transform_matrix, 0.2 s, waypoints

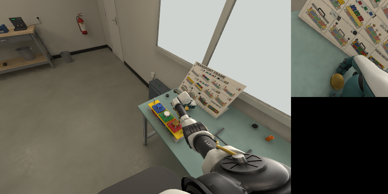R 483 -574 834, 0 0 -100, 17 -99 0, 51, tips 15 14 124, 23 79 125, 7 80 125, -10 40 66, -21 39 60. Base. Head -22 45. Camera 67 -36 1558, 65 -26 -71, -37 -93 0
matrix: 0.985 0.170 0.000 0.483 0.170 -0.985 -0.004 -0.574 -0.001 0.004 -1.000 0.834; gripper: 0.051; thumb: 0.015 0.014 0.124; index: 0.023 0.079 0.125; middle: 0.007 0.080 0.125; ring: -0.010 0.040 0.066; little: -0.021 0.039 0.060
base: 0.000 0.000 0.000
head: -0.383 0.786

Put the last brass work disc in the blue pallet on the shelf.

matrix: 0.985 0.175 -0.001 0.483 0.175 -0.985 0.002 -0.574 0.000 -0.002 -1.000 0.834; gripper: 0.021; thumb: 0.016 0.030 0.122; index: 0.023 0.070 0.124; middle: 0.007 0.071 0.124; ring: -0.010 0.040 0.065; little: -0.021 0.040 0.058
base: 0.000 0.000 0.001
head: -0.377 0.788
